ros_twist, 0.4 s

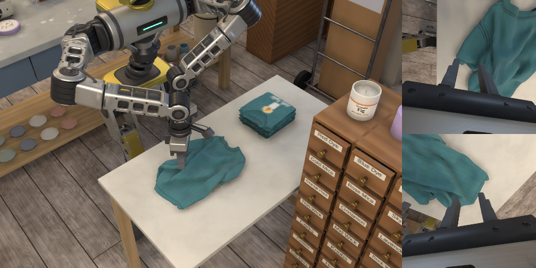R 478 -163 163, 0 0 -100, 72 -69 0, 36. L 313 -38 95, 6 2 -100, 100 1 6, 37. Base. Camera 1237 -656 1139, -58 43 -70, 62 79 -2

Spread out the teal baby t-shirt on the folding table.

right_twist: {linear: {x: 0.000, y: 0.000, z: 0.000}, angular: {x: 0.00, y: 0.00, z: 0.00}}
right_gripper: {position: 0.036}
left_twist: {linear: {x: -0.034, y: -0.032, z: -0.053}, angular: {x: -0.01, y: -0.06, z: 0.58}}
left_gripper: {position: 0.037}
cmd_vel: {linear: {x: 0.000, y: 0.000}, angular: {z: 0.000}}
